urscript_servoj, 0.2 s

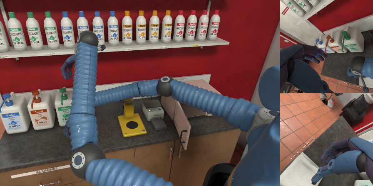R joints 90 18 -107 54 109 -48 -19, 960 -70 964, -9 -11 -99, 63 76 -14, 40, tips 15 14 145, 23 69 142, 6 69 142, -11 70 137. L joints 86 3 -45 71 35 -105 42, 874 -70 1376, 0 0 -100, -100 0 0, 116, tips 15 27 139, 23 -111 142, 6 -111 142, -10 -112 137. Torso joints 474. Camera 176 569 1821, 42 -76 -50, -87 -49 3
servoj([1.5694, 0.3079, -1.8620, 0.9445, 1.9041, -0.8455, -0.3383]) # right
rq_move(166) # right
set_thumb([0.015, 0.014, 0.145]) # right
set_index([0.023, 0.069, 0.142]) # right
set_middle([0.006, 0.069, 0.142]) # right
set_ring([-0.011, 0.070, 0.137]) # right
servoj([1.4927, 0.0494, -0.7819, 1.2334, 0.6028, -1.8276, 0.7363]) # left
rq_move(0) # left
set_thumb([0.015, 0.027, 0.139]) # left
set_index([0.023, -0.111, 0.142]) # left
set_middle([0.006, -0.111, 0.142]) # left
set_ring([-0.010, -0.112, 0.137]) # left
set_torso([0.474])

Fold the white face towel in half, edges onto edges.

servoj([1.5448, 0.2822, -1.8567, 0.8995, 1.9016, -0.8572, -0.3556]) # right
rq_move(167) # right
set_index([0.023, 0.070, 0.142]) # right
set_middle([0.006, 0.068, 0.142]) # right
servoj([1.4928, 0.0492, -0.7819, 1.2325, 0.6029, -1.8269, 0.7358]) # left
